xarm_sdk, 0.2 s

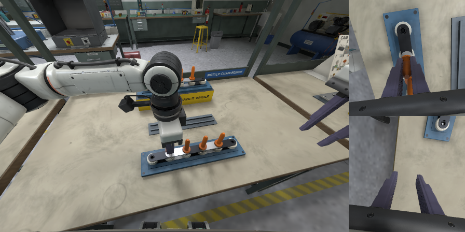R 335 -387 187, 0 0 -100, 98 20 0, 40. L 344 17 96, 0 -1 -100, 98 21 0, 15. Base. Camera 150 0 452, 69 0 -72, 0 -100 0
right.set_servo_cartesian([335.1, -387.5, 187.3, 179.9, 0.0, 101.8])
right.set_gripper_position(267)
left.set_servo_cartesian([344.3, 17.2, 95.8, -179.8, 0.3, 102.0])
left.set_gripper_position(100)
base.move(0.0, 0.0, 0.0)

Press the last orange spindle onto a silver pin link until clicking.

left.set_servo_cartesian([344.3, 18.1, 93.4, -179.8, 0.3, 102.0])
left.set_gripper_position(41)
